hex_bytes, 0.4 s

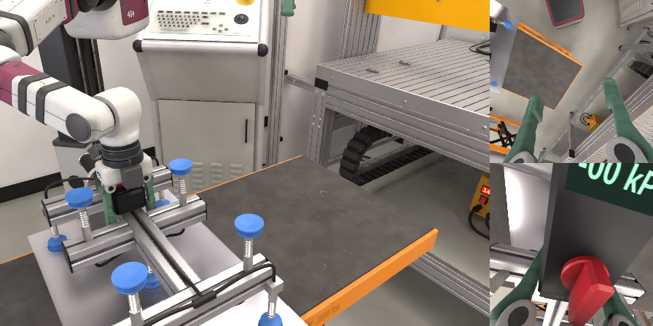R -200 446 590, 3 100 -5, 81 1 59, 60. L 109 125 1015, 0 100 0, 15 0 99, 100. Camera 1403, 1 48 88, 100 -2 0

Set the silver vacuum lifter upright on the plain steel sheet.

8018097FE8008007FE32C8028087FF8008007FE000
